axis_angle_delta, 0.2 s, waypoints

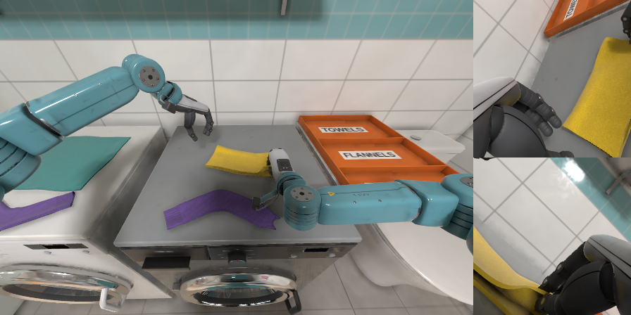R 592 -114 37, 66 0 -76, 76 -1 66, 0, tips 15 38 125, 22 50 126, 1 53 126. L 653 116 119, 0 -1 -100, -73 69 -1, 31, tips 15 -23 124, 21 -70 125, 4 -70 126. Base. Head 0 40. Camera 209 0 394, 76 0 -65, 0 -100 0

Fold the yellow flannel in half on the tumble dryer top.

right position: -0.3 0.0 0.0; rotation: -0.66 0.04 0.75 0.7; thumb: 0.2 0.4 -0.5; index: -0.1 0.5 -0.1; middle: 0.3 0.6 -0.2
left position: 0.0 -0.1 0.0; rotation: 0.40 0.45 0.80 0.7; gripper: 3.2; thumb: 0.0 0.0 0.1; index: 0.0 0.0 0.0; middle: 0.0 -0.1 0.0
base: 0.1 0.0 0.0
head: 0.1 0.0
